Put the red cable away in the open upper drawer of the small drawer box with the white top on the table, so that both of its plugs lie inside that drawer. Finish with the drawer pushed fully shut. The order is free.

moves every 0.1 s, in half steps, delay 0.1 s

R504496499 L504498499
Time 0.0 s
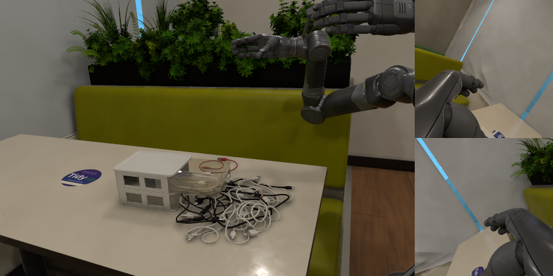C519 R531516499415520452448474581096t515488623i521606624m504606625r487607622l472604602e602576545 L564497418426522563567532568096t515512623i521394624m504394625r487393622l472396602e615528334

Rm500498500
Ri498500500m500481499r500489501l500498501
R501498499i496500500m500456485r500458494l502476507
Ri495500500m502445462r502437467l506446496
Rm502460457r503450448l507440468
Ri498500500m502483470l505462455
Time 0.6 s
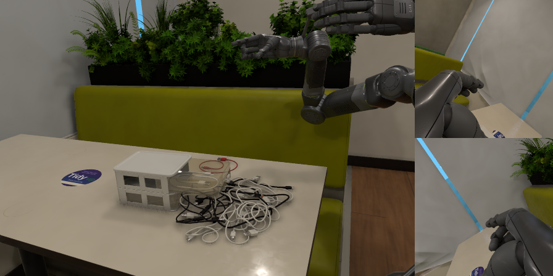C519 R531516499415520452448474581076t515488623i517605624m505552599r489549602l476561605e602576545 L564497418426522563567532568096t515512623i521394624m504394625r487393622l472396602e615528334

Rl501489465
Rm500499494l500500486
Rm500500495r500501495l500501494 L501498499
hold
R500500497504500499500
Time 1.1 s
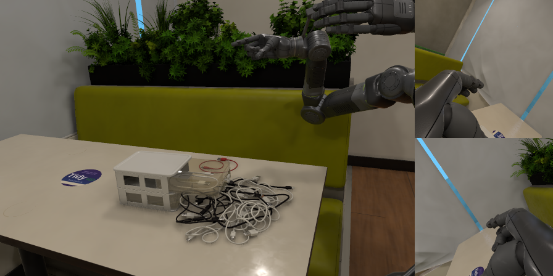C519 R531516499415520452448474581072t515488623i515605624m506543575r490540568l478538561e602576545 L564497418426522563567532568096t515512623i521394624m504394625r487393622l472396602e615528334

R496506496510498496500
R493512493517496495500e501504499
R489518491523494492500e499508496
R485526490528494489500e497506497
R482532490533492488500e501504499
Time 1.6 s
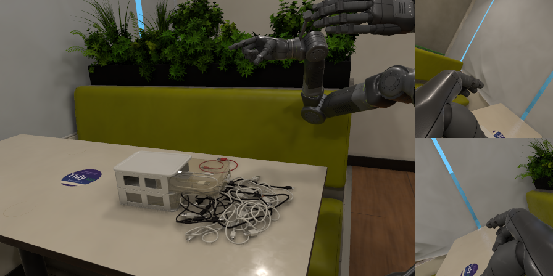C519 R529520498418531453444466576072t515488623i515606624m506543574r490540566l479539560e602576545 L564497418426522563567532568096t515512623i521394624m504394625r487393622l472396602e615528334

R479538490540488486500e503504500
R479542490545486486500e503504500
R477550488550484485500e501504499
R476554490554482484500e501504499
R476558490557478484500e501504499
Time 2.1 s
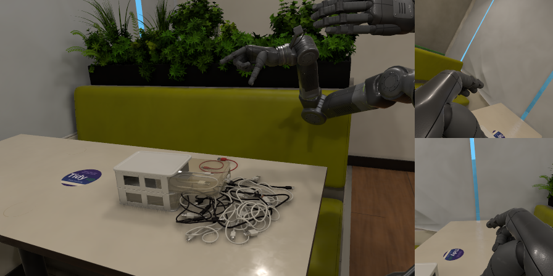C519 R523533496429558461431450552072t515488623i515606624m506543574r490540566l479539560e602577545 L564497418426522563567532568096t515512623i521394624m504394625r487393622l472396602e615528334

R477562491558474485500e501506499
R479564493560472486500e503506500
R479566496561470488500e504506499
R482564498561468491500e504506499
R483564500558464491500e501506499
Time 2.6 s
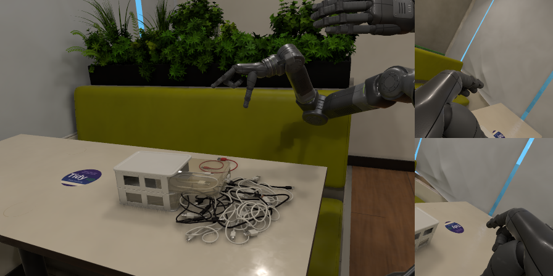C519 R517550496445582484417445504072t515488623i515606624m506543574r490540566l479539560e602577545 L564497418426522563567532568096t515512623i521394624m504394625r487393622l472396602e615528334

R483564503558464491500e501506499
R483562503557462495500e501504499
R484560504554462498500e504504499
R487558504550462499500e504508499 L504498499
R487554504547462499500e501504499
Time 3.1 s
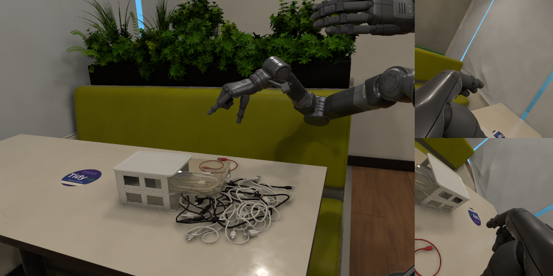C519 R512567498451587510421461452072t515488623i515606624m506543574r490540566l479539560e603579545 L564497418426522563567532568096t515512623i521394624m504394625r487393622l472396602e615528334

R489552506544464499500e501504499
R487544507538466502500e501502499
R489540506534466503500e503504500
R491538503531470503500e501504499
R493532504528474503500e501504499
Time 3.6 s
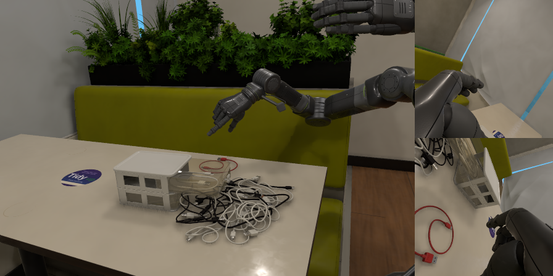C519 R508580500446581523442484421072t515488623i515606624m506543574r490540566l479539560e604580545 L564497418426522563567532568096t515512623i521394624m504394625r487393622l472396602e615528334

R494526503523476503500e501502499
R496524504518480502500e500502500
R497516503514486503500e500502500
R499512501510490502500e500502500
R500506500507492501500
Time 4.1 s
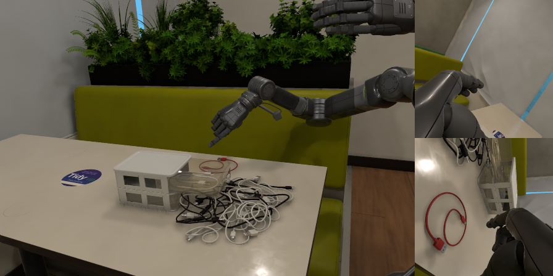C519 R506586501440575527457498410072t515488623i515606624m506543574r490540566l479539560e604580545 L564497418426522563567532568096t515512623i521394624m504394625r487393622l472396602e615528334

hold
hold
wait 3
R504494499
R504492499
hold
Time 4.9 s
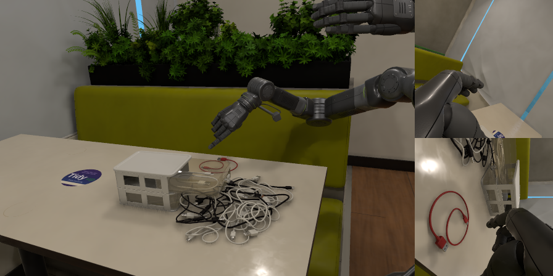C519 R506586501439574527459500409072t515488623i515606624m506543574r490540566l479539560e604580545 L564497418426522563567532568096t515512623i521394624m504394625r487393622l472396602e615528334

hold
hold
R504510496t500503501i500497501
R504524493t500509502i500492502
R506534494t500511501i500489501
R506536494t500512500i500487499
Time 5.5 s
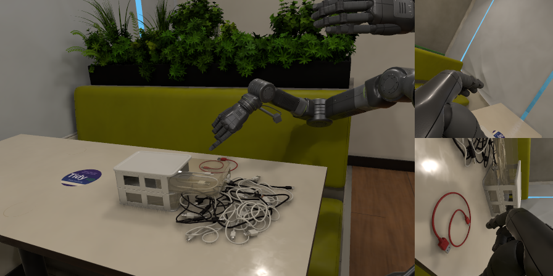C519 R506589501439574527459500409066t515491624i515602625m506543574r490540566l479539560e605581545 L564497418426522563567532568096t515512623i521394624m504394625r487393622l472396602e615528334

R506536494t500509497i500489493
R504536493t500509492i500488486
R504538496t500512484i500489484
R503536497t501510485i500497492
R501532499t500504492i501497496
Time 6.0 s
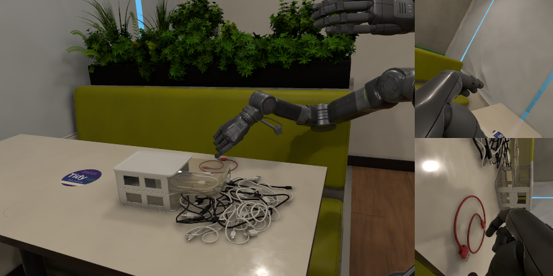C519 R507599500439574527459500409036t516510616i516579612m506543574r490540566l479539560e608586544 L564497418426522563567532568096t515512623i521394624m504394625r487393622l472396602e615528334

R501526499t499500499i500500499
R503516500t499502500i500496498m500500499r500500499l500501499
Rt500501500i500501500m501500500
Rt501504498i500497499m500500499
Rt502506498i501496499m500500497r500500497l501500497
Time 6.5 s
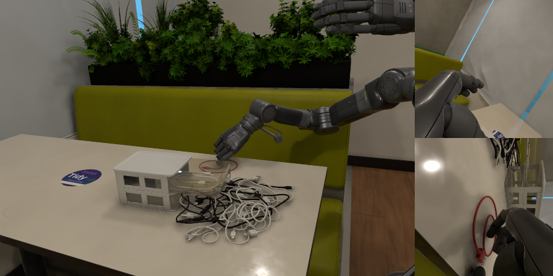C519 R507605500439574527459500409029t514516608i516576608m506543574r490540566l478539559e610588543 L564497418426522563567532568096t515512623i521394624m504394625r487393622l472396602e615528334

Rt502507498i501494498
Rt502508498i501493498m500500497r500500497
Rm500500497r500500497l501501498
Rt501504499i501496500m500500497r500500497l500501498
R501496499t500504499i500496500m500500497r500500497l500500498
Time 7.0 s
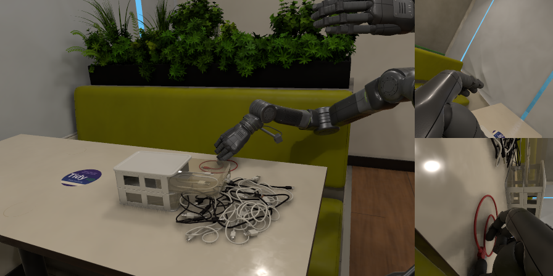C519 R507605500439574527459500409016t517525605i517569605m506543570r490540562l479540556e610588543 L564497418426522563567532568096t515512623i521394624m504394625r487393622l472396602e615528334

Rt500497501i500500502m500500506r500500505l500499505
Rt500501502i500497502
Rt500502502i500497502
Ri500496501
Rt501504500i501495500
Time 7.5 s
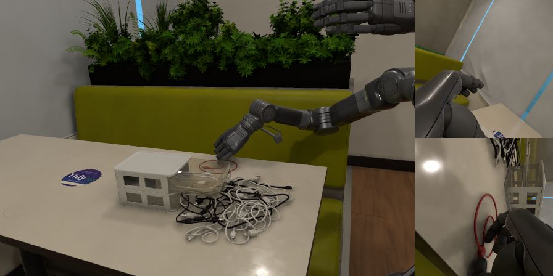C519 R507605499439574527459500409012t517528607i518565608m506543574r490540566l479539559e610588543 L564497418426522563567532568096t515512623i521394624m504394625r487393622l472396602e615528334

Rt501504500i501495500
Ri501495500
Rt500503500i500495500
Rt500498500i500497500
Rt500502498i500497498m500500499l500500499
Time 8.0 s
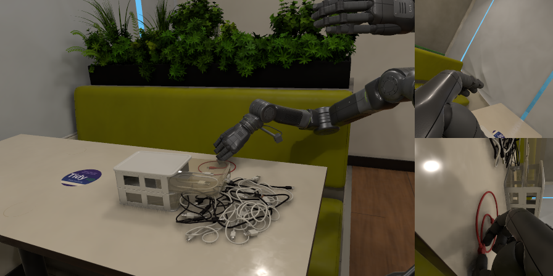C519 R507605499439574527459499409005t517532607i518560608m506543574r490540566l479539560e609588543 L564497418426522563567532568096t515512623i521394624m504394625r487393622l472396602e615528334

Rt501506497i501494497m500500497r500500497l500500498
Rt501508496i501492496l501500497
Rt501507497m500500497r500500497
Rm500500497r500500497l501500497
Rt501507497m500500497
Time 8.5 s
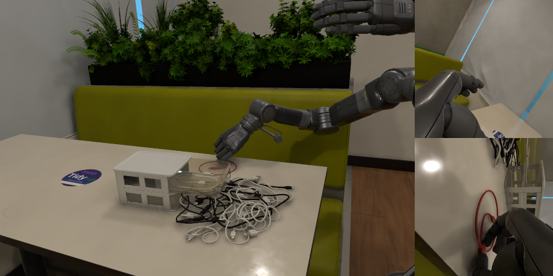C519 R507605499439574527459500409004t517532606i518559608m506543571r490540563l479539557e609588543 L564497418426522563567532568096t515512623i521394624m504394625r487393622l472396602e615528334

Rm500500497r500500497l500500498
Rm500500497r500500497l500500498
hold
Rm500500497r499501498l500501498
hold
hold
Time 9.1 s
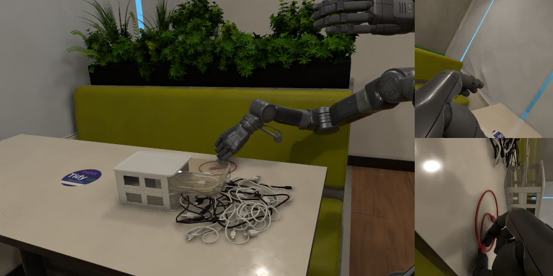C519 R507605499439574527459500409004t517533607i518559608m506544565r490540558l479540553e610588543 L564497418426522563567532568096t515512623i521394624m504394625r487393622l472396602e615528334

R501492499m500501498r500501499l500501499
R503482497
R503474497t501506497i501493497r500501499l500501499
R503468497t501504498i501495498r500501499
R503456494500504500500t501503498m500500501r500501500e486492497
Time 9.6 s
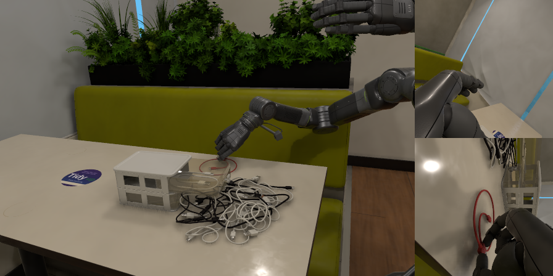C519 R507602499439574527459500409004t517532607i518559608m506545563r490541557l478541551e609587543 L564497418426522563567532568096t515512623i521394624m504394625r487393622l472396602e615528334

R502438490500506500500m500500502r500501501l501500501
R499416482500510500500
R499398476501514501500m500500502r500500501l500499502
R497386472501516501500
R496382473500516500500
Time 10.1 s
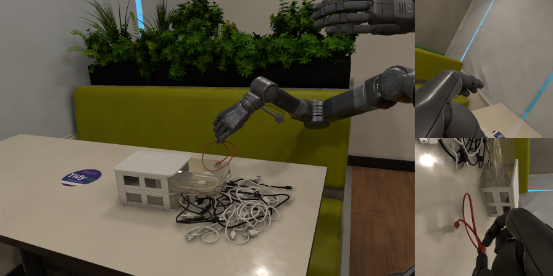C519 R506583496441574533451500413004t517532607i518559608m506545565r490542558l478541553e601582542 L564497418426522563567532568096t515512623i521394624m504394625r487393622l472396602e615528334

R497386472499514501500e428464458
R497386469499514501500
R499388465500514500500
R499386462501516501500
R499390456501516501500
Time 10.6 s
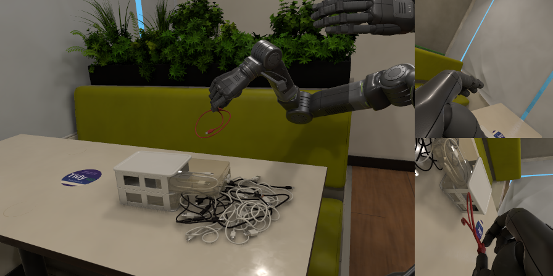C519 R505555488446574540440500420004t518532607i518559608m506545566r490542558l478541553e583571532 L564497418426522563567532568096t515512623i521394624m504394625r487393622l472396602e615528334

R499394450500516503500
R496406442500516503500
R495420435501514501500t500504498r500500501l501500500
R495440426500514500500t500503498
R499460422501514501500
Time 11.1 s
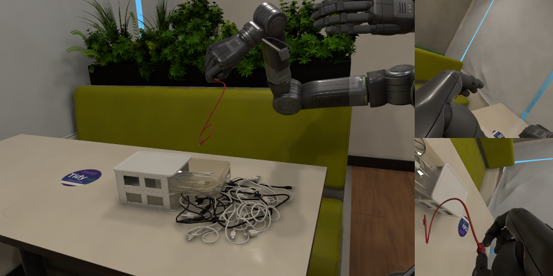C519 R504531474452573548430500429004t518532607i518559608m506545566r490542558l478541553e566556512 L564497418426522563567532568096t515512623i521394624m504394625r487393622l472396602e615528334

R498480418500512503500
R495492418500510503500
R494500419500510500500
R495502421500510500500
R498502435501508501500
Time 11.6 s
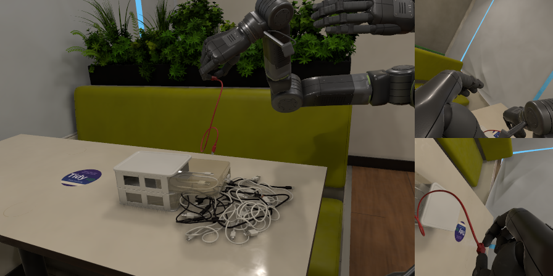C519 R502528454457573553423500437004t518532607i518559608m506545566r490542559l479541553e561549493 L564497418426522563567532568096t515512623i521394624m504394625r487393622l472396602e615528334

R501500449500506503500
R500498472
hold
R503498500500500500500
hold
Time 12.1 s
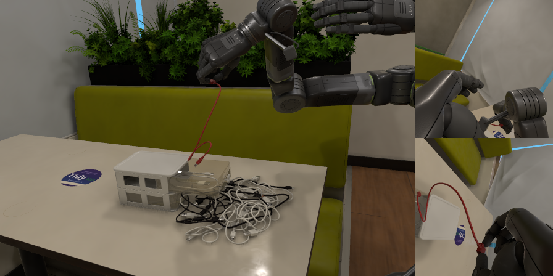C519 R502529445458573554420499440004t518532607i518559608m506545566r490542559l479541553e560547484 L564497418426522563567532568096t515512623i521394624m504394625r487393622l472396602e615528334

R503498500
hold
hold
hold
hold
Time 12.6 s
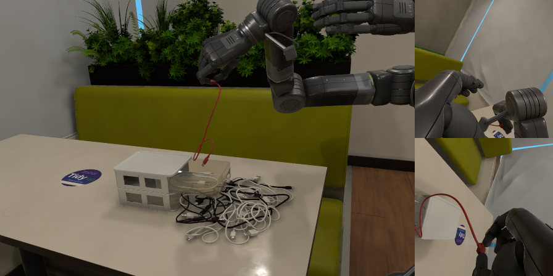C519 R502529445458573554420499440004t518532607i518559608m506545566r490542559l479541553e560547484 L564497418426522563567532568096t515512623i521394624m504394625r487393622l472396602e615528334

hold
hold
hold
hold
hold
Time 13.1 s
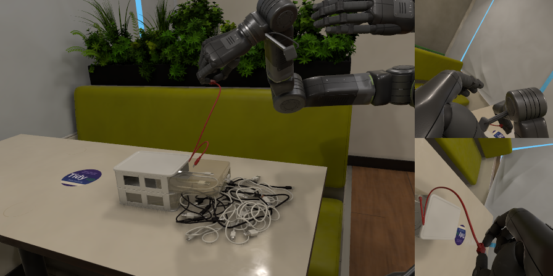C519 R502529445459573554420499440004t518532607i518559608m506545566r490542559l479541553e560547484 L564497418426522563567532568096t515512623i521394624m504394625r487393622l472396602e615528334

hold
hold
hold
hold
hold
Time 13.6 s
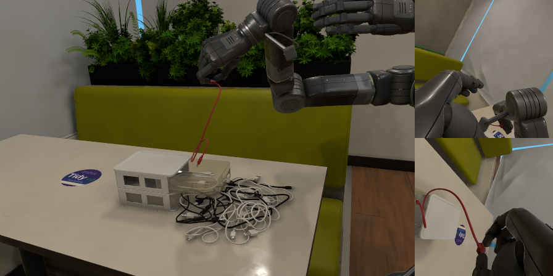C519 R502529445459573554420499440004t518532607i518559608m506545566r490542559l479541553e560547484 L564497418426522563567532568096t515512623i521394624m504394625r487393622l472396602e615528334

hold
hold
hold
hold
hold
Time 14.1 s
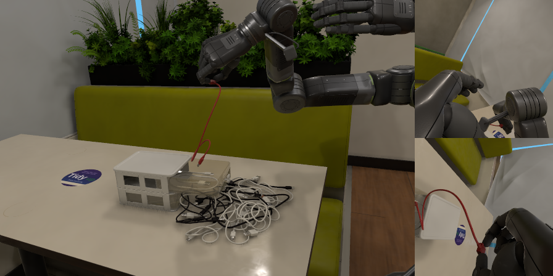C519 R502529445459573554420499440004t518532607i518559608m506545566r490542559l479541553e560547484 L564497418426522563567532568096t515512623i521394624m504394625r487393622l472396602e615528334

hold
hold
R503514500
R501532499
R501552499
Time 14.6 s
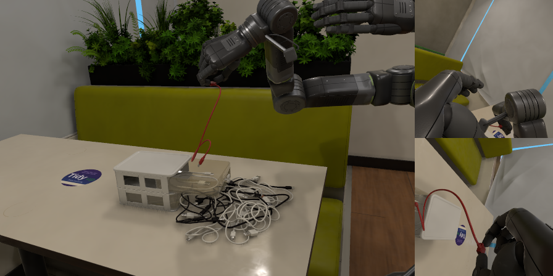C519 R502531445458573554420499440004t518532607i518559608m506545566r490542559l479541553e560547484 L564497418426522563567532568096t515512623i521394624m504394625r487393622l472396602e615528334

R501562499
R499568501500502500500
R497568506500504500500
R498570510501508501500
R497568511501510501500
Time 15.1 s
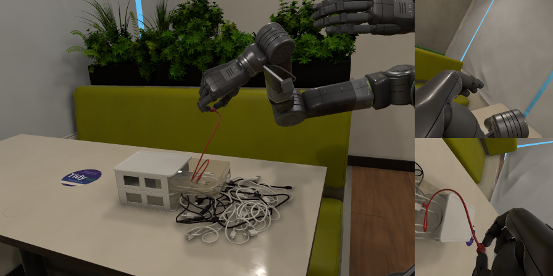C519 R501548446460573555419499441004t518532607i518559608m506545566r490542559l479541553e561559489 L564497418426522563567532568096t515512623i521394624m504394625r487393622l472396602e615528334

R494568511503512500500
R493566513503512500500
R493564510501510501500
R493558504501506501500
R492556500
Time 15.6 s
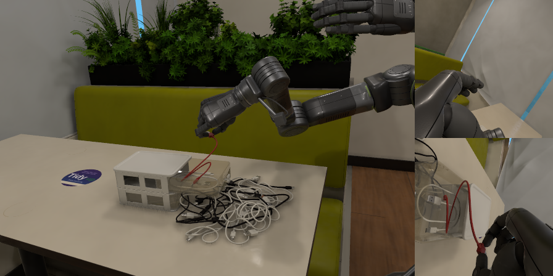C519 R499566449465572560414500449004t518532607i518559608m506545566r490542559l479541553e564569492 L564497418426522563567532568096t515512623i521394624m504394625r487393622l472396602e615528334

R490554496501500501500
R486546486499500501500
R485534476496500499500
R485520467493500496500e497498475
R486512463489500494500
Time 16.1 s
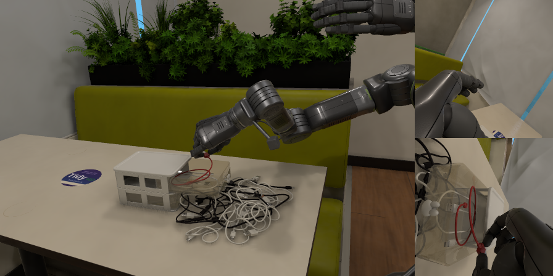C519 R495578446465573559413500450004t518532607i518559608m506545566r490542559l479541553e566575491 L564497418426522563567532568096t515512623i521394624m504394625r487393622l472396602e615528334

R489512463487500493500
R492518469487500493500
R493522476487500493500
R496526482485500493500
R499526484485498493500
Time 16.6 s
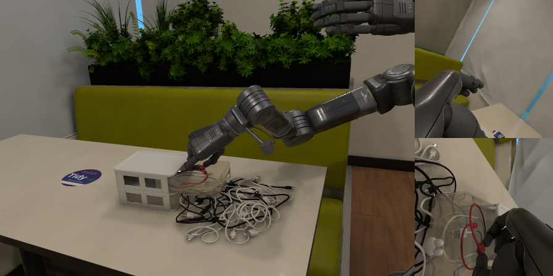C519 R492583438471581551413500450004t518532607i518559608m506545566r490542559l479541553e566575485 L564497418426522563567532568096t515512623i521394624m504394625r487393622l472396602e615528334

R500524489487498493500
R500512494
hold
hold
hold
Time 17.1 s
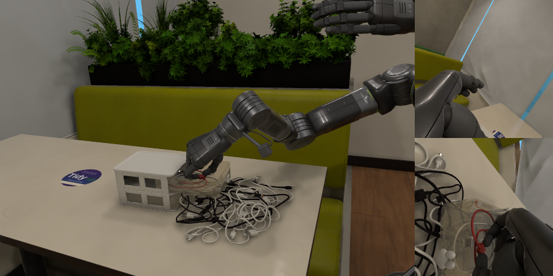C519 R492588436474586545414500450004t518532607i518559608m506545566r490542559l479541553e566577484 L564497418426522563567532568096t515512623i521394624m504394625r487393622l472396602e615528334

Ri501496498
Rt500501499i500498499
Rt500499500i500501500
hold
Rt500498500i500502500
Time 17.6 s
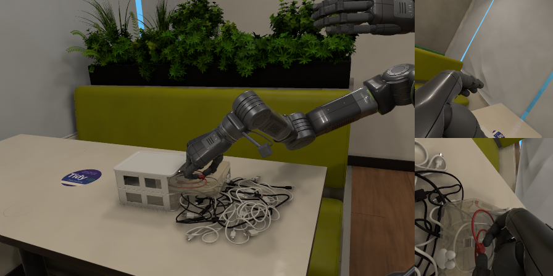C519 R492588436474585545414500449005t518532607i518559608m506545566r490542559l479541553e566577484 L564497418426522563567532568096t515512623i521394624m504394625r487393622l472396602e615528334

Rt500497501i500503500
Rt500495500i499505500
Ri499506500m500499504r500498503l500500502
Rm500500506r500499505
Rt500500499m500500506
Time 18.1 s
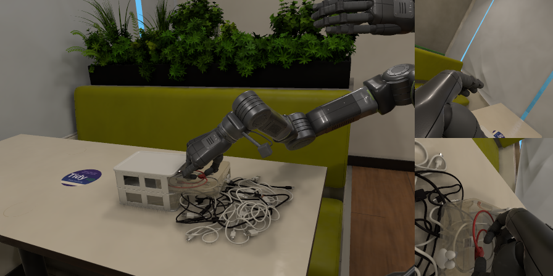C519 R492588436474585545414500450013t518526607i517566608m506544568r490541561l479541554e566577484 L564497418426522563567532568096t515512623i521394624m504394625r487393622l472396602e615528334

Ri500500499m500500504r500500504l500500502
Rm500499503
hold
Rm500500501l500500502
hold
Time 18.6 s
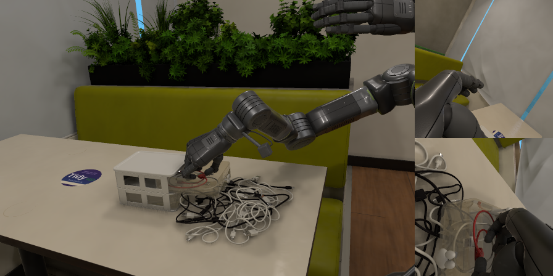C519 R492588436474585545414500450013t518527606i517566607m506543574r490541565l478541557e566577484 L564497418426522563567532568096t515512623i521394624m504394625r487393622l472396602e615528334

R504486499r500500501
R509470497l500499501
R513452496
R518442496t500498500i500502500
R531444492503492503500t499493501i499508500l501499501
R545456484507482504500t498494501i499503500
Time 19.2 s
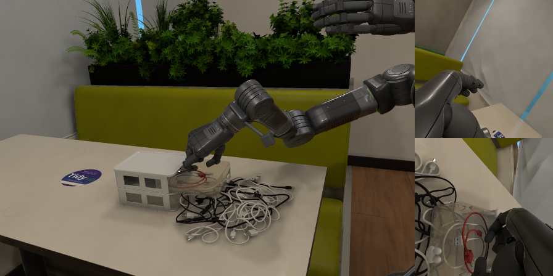C519 R494580435474585545414500450014t518526606i517567607m506543574r490540566l478540559e565574483 L564497418426522563567532568096t515512623i521394624m504394625r487393622l472396602e615528334

R557472481508474506500t499495500i499505500
R565482481510470507500i500502500
R567492482511470509500t499495501i499507501
R562500484513474513500t499490509i499511509
R558510485515476516500t499488514i499515517
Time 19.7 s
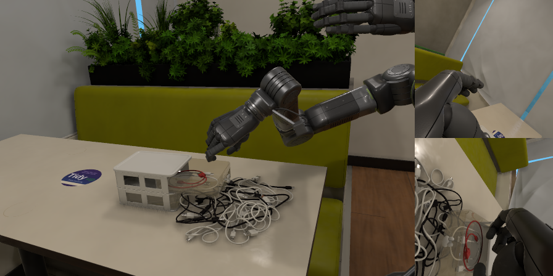C519 R507573431459580543427499432026t516518607i516575608m506543574r490540566l479539560e566576487 L564497418426522563567532567096t515512623i521394624m504394625r487393622l472396602e615528334

R558514482515476516500t499485515i499512515
R552514485514480514500t501490509i500506507e507512521
R541510488510484513500t502494503i500504501
R526506495507490507500t501498501
Ri500502500
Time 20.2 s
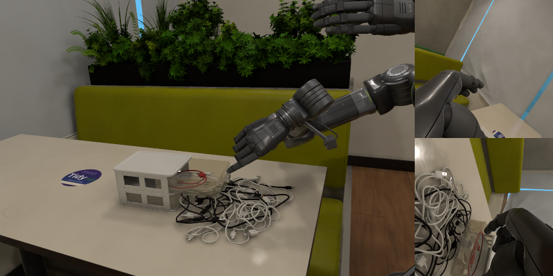C519 R519576427440568543441499419052t516500624i515592625m506543574r490540566l479539560e568580493 L564497418426522563567532568096t515512623i521394624m504394625r487393622l472396602e615528334

Rt498499500
R501496499
hold
R501502499
R500518500
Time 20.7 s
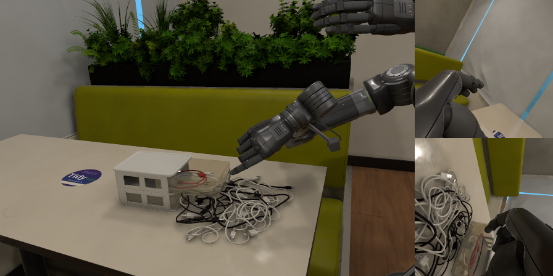C519 R520576427439567542443500418055t515499625i515594625m506543574r490540566l479539560e568580493 L564497418426522563567532568096t515512623i521394624m504394625r487393622l472396602e615528334

R496532501
R484536507
R474530511
R463518514
R456506515
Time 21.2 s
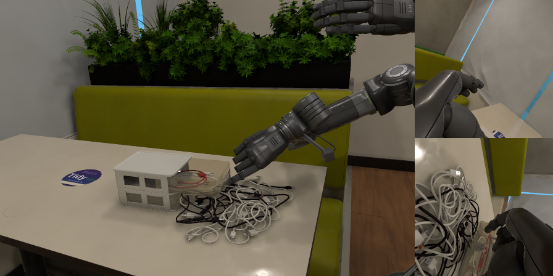C519 R517584428439567543443500418055t515499625i515594625m506543574r490540566l479539560e570583496 L564497418426522563567532568096t515512623i521394624m504394625r487393622l472396602e615528334

R447498518
R440496522
R435496525
R433496526
R438496525
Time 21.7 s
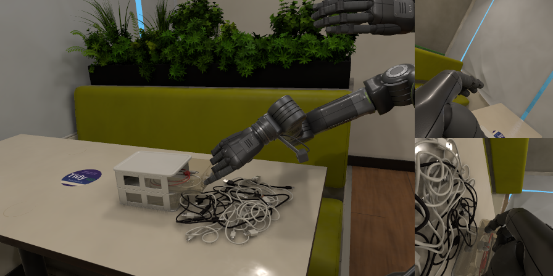C519 R503585433439567543443500418055t515499625i515594625m506543574r490540566l479539560e570581499 L564497418426522563567532568096t515512623i521394624m504394625r487393622l472396602e615528334

R443496522
R457496517
R470498510
R479498507
R486496503
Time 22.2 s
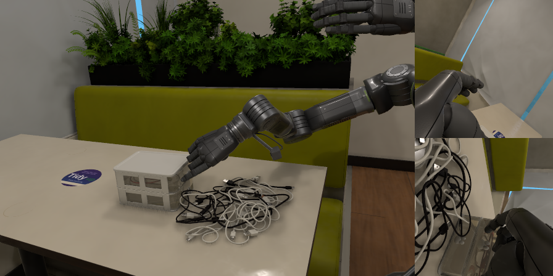C519 R489585438439567543443500418055t515499625i515594625m506543574r490540566l479539560e569578499 L564497418426522563567532568096t515512623i521394624m504394625r487393622l472396602e615528334

R493496501
hold
R503498500
hold
hold
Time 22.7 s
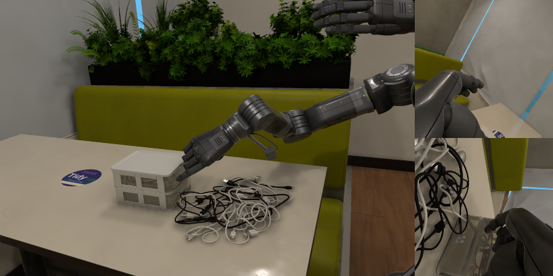C519 R487585439439567542443500418055t515499624i515594625m506543574r490540566l479539560e569578499 L564497418426522563567532568096t515512623i521394624m504394625r487393622l472396602e615528334

hold
R516494496
R533490490
R550482485
R562472484
R568456492e497488508
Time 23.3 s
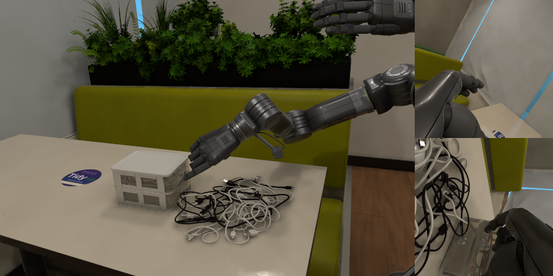C519 R492583437439567542443500418055t515499625i515594625m506543574r490540566l479539560e569579500 L564497418426522563567532568096t515512623i521394624m504394625r487393622l472396602e615528334

R566438502
R562424512
R561420516500500500500
R556420518
R552428516
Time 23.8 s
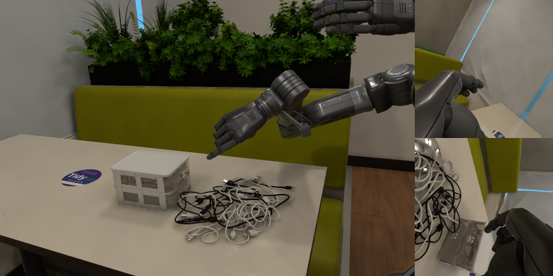C519 R508569438438567542443499418055t515499624i515594625m506543574r490540566l479539560e568574502 L564497418426522563567532568096t515512623i521394624m504394625r487393622l472396602e615528334

R542444512
R531460509
R517478503
hold
hold
